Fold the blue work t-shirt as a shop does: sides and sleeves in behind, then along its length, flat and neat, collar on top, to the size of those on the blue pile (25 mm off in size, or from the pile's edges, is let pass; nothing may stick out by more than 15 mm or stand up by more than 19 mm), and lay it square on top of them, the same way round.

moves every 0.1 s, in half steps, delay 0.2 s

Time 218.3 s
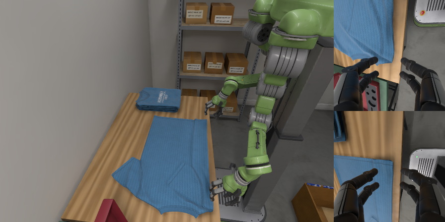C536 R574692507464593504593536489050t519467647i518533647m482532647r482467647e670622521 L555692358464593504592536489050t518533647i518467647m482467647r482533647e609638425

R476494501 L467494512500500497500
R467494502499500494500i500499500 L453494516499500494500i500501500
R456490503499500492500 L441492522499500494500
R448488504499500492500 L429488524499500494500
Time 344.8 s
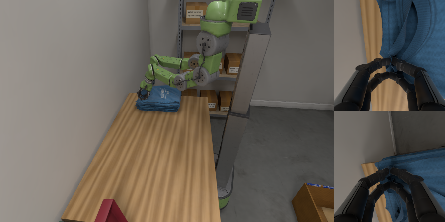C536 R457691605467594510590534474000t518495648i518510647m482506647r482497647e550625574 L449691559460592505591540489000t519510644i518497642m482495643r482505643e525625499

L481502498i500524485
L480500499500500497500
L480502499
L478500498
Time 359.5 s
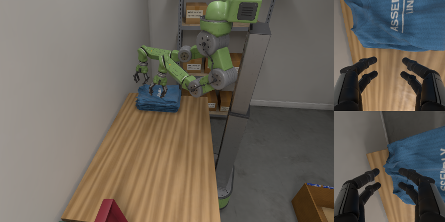C536 R446674596483598506594518470045t519470647i518530647m482530646r482470646e532611574 L481671538476597503596524488056t518536647i518464647m482464646r482535647e544624478

R516486508
hold
hold
hold
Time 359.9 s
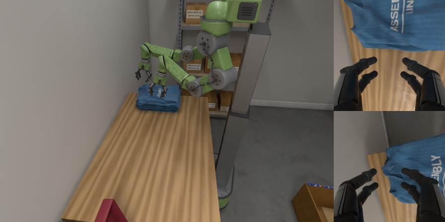C536 R450671598483598505595518473055t519464647i518535647m482535646r482465646e536612575 L481671538476597503596524488056t518536647i518464647m482464646r482535647e544624478

hold
hold
R503500497
hold
hold
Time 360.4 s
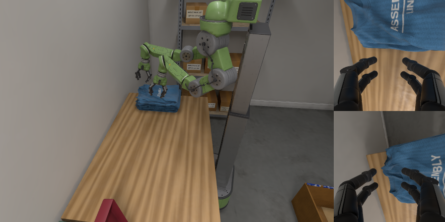C536 R450671598483598505595518473055t519464647i518535647m482536646r482464646e535612575 L480671538476597503596524488056t518536647i518464647m482464646r482535647e544624478

hold
R506500502500500497500t500498500i500503500m500502500r500498500 L499502502498500499500t500502500i500498500m500498500r500502500
R511502506500498497500t500497500m500503500r500497500e499490504 L495504503500500497500t500503500i500497500m500497500r500503500e494502508
R515504510500496497500t500494500i500507500m500506500r500494500 L488504508499500494500t500506500i500494500m500493500r500507500e483504517
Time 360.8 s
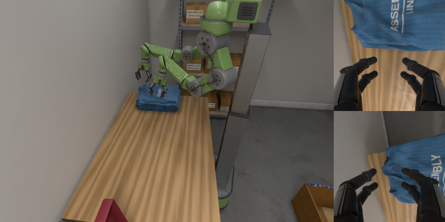C536 R450671598483598505595517473055t519464647i518535647m482536646r482464646e535612575 L481671538476597503596524488056t518536647i518464647m482464646r482535647e544624478

R523506513498494496500t500498500i500502500m500502500r500497500 L483506515499500494500t500502500i500497500m500497500r500503500
R527510517498494493500t500494500i500506500m500506500r500493500 L479510516499500492500t500506500i500493500m500494500r500507500
R529510518499494492500t500498500i500503500m500503500r500497500 L476508517500500490500t500502500i500497500m500497500r500503500
R532512518499494492500t500493500i500508500m500508500r500493500 L478510518500500490500t500507500i500493500m500493500r500507500
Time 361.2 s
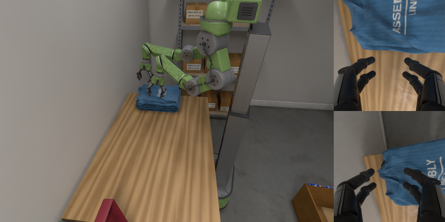C536 R454673600486599503596514476065t519460647i518540647m482540646r482460646e536611576 L477673540481598502597519488065t518541647i518460647m482459647r482540647e541624481

R532510518498494493500t500498500i500503500m500503500r500498500 L478512518499500492500t500502500i500498500m500497500r500502500
R530510520498494493500t500493500i500507500m500507500r500493500 L478510518499500492500t500507500i500493500m500493500r500507500
R530510520501494493500t500497500i500502500m500503500r500497500 L476510517498498490500t500502500i500497500m500497500r500503500
R532510518499492492500t500493500i500507500m500507500r500492500 L476510517499498492500t500507500i500492500m500493500r500507500
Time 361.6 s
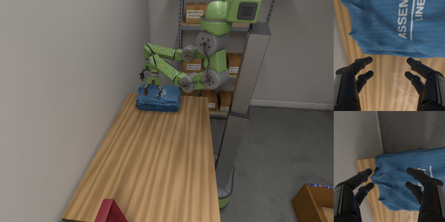C536 R460676605492600502598508481076t519454647i518546647m482546647r482454646e538612578 L472676545489599501599512488076t518546647i518454647m482454647r482546647e534622488

R530510517498492493500t500498500i500502500m500502500r500498500 L476510517500500490500t500502500i500498500m500498500r500502500
R527510517499494494500t500494500i500507500m500507500r500493500 L479510516499500492500t500507500i500493500m500493500r500507500
R525508513499496494500t500499500i500502500m500502500r500499500 L483508515501500493500t500501500i500499500m500498500r500502500
R519504508499496494500t500494500i500506500m500506500r500494500 L488506508501500496500t500506500i500494500m500494500r500506500
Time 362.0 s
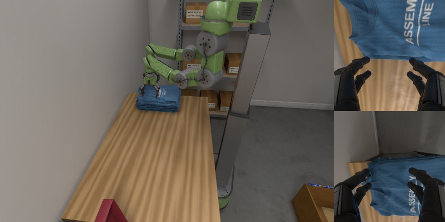C536 R467678609497600500599503486088t519448647i518552647m482552647r482448647e540612579 L467678549497600500599503488088t518552647i518448647m482448647r482552647e526620494

R513502506t500489500i500510500m500510500r500490500 L492502504t500510500i500490500m500490500r500510500
Rt500484500i500515500m500515500r500485500 L497500500501500498500t500515500i500485500m500485500r500515500
Rt500489500i500514499m500514499r500486499 Lt500512500i500486499m500486499r500514499
Rt500494500m500509500r500491500 Lt500506500
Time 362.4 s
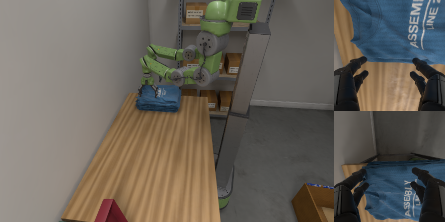C536 R470680611500600500599500488108t519438647i518561647m482561647r482439647e541612580 L464680551500600500599500488107t518562647i518439647m482439647r482561647e521618498

Rt500495500m500504500r500496500 Lt500504500m500496500r500504500
Rt500498499
Ri500501500 Li500499500
hold
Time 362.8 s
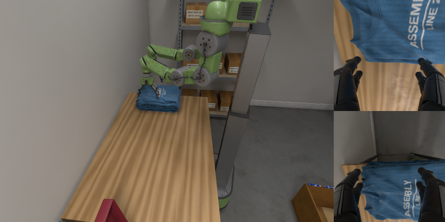C536 R470679611500600500599500488126t519427647i518572646m482573647r482427647e541612580 L464680551500600500599500488126t518573647i518428646m482426646r482573646e521617498

hold
hold
R503504500 L501504496
R503512500 L500512497
R501520498 L501520498
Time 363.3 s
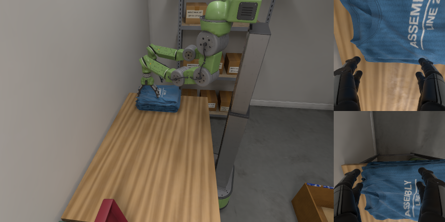C536 R470680611500600500599500488126t519427646i518573646m482573647r482427647e541612580 L464680551500600500599500488126t518573647i518427646m482426647r482573647e521617498

R503528497 L501528498
R503532497 L501532498
R503532497500500500500 L501532498500500503500
R501530498 L504528498
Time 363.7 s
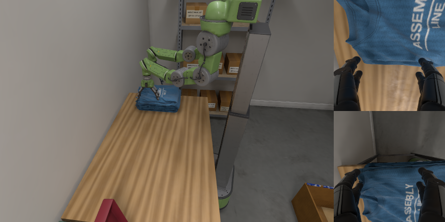C536 R471685611500600500599500488126t519427646i518573646m482573647r482427647e541614581 L464685551501600500599499488126t518573647i518427646m482427647r482573647e520619498

R501526498 L504526498
R501516498 L501518498
R504510498 L501512498
R504504498
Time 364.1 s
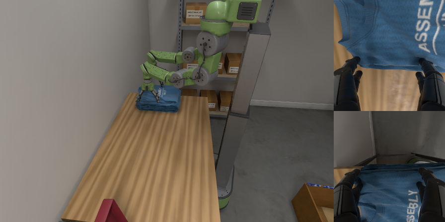C536 R470692611501600500599499488126t519427646i518573646m482573647r482427647e540615581 L464692551500600500599500488126t518573647i518427646m482427647r482573647e521621498

hold
R501500498
Lt500499500
hold
L503500497
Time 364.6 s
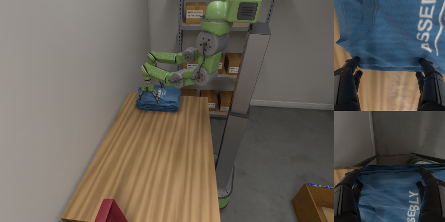C536 R471693611500600500599500488126t519427646i518573646m482573647r482427647e540616581 L464693551499600500599501488126t518573647i518427646m482427647r482573647e520621498

L503502497
L501502498
L501502498
R501500498 L501502498
L501502498
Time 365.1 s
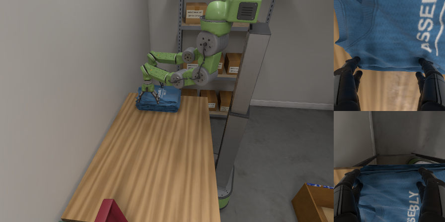C536 R471693611500600500599500488126t519427646i518573646m482573647r482427647e540616581 L464693551499600500599500488126t518573647i518427646m482427647r482573647e520621498

L501502498
hold
L503500497
R503500500 L501502496
R504500501 L502502494
